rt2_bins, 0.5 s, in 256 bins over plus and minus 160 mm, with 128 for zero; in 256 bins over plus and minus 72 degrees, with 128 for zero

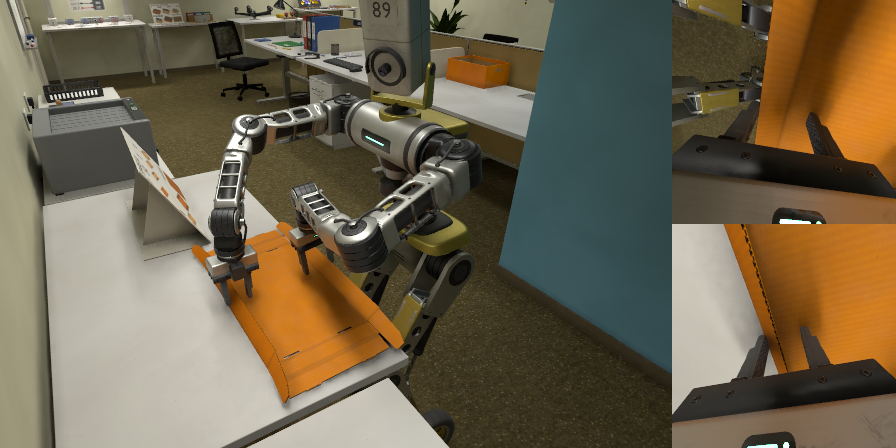R 495 -15 22, -3 1 -100, -100 0 3, 45. L 269 -16 36, -14 0 -99, 99 -1 -14, 66. Base. Camera 741 861 727, -45 -74 -50, -86 52 0

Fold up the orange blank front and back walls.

0 134 128 129 128 126 128 163 149 128 134 129 117 128 115 128 128 128
